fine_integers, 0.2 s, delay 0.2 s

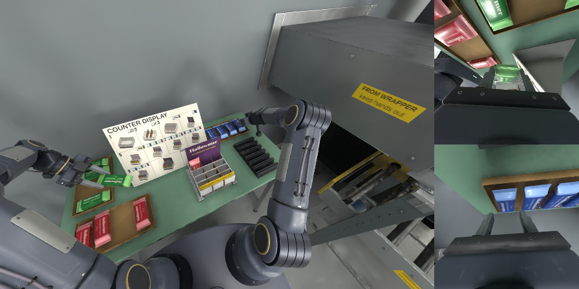R 693 -374 932, 69 14 -71, -20 98 0, 57. L 452 353 987, -12 -55 -83, 98 -21 0, 49. Base. Camera 49 -21 1533, 63 -18 -75, -27 -96 0
69253,-37355,93211,-2335,23487,968,5693,45232,35338,98691,21014,16924,-6466,4917,0,0,0

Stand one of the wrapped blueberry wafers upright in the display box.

69249,-37372,93222,-2330,23483,980,5693,43037,24612,102855,24467,13569,-5054,3934,-9,7,0
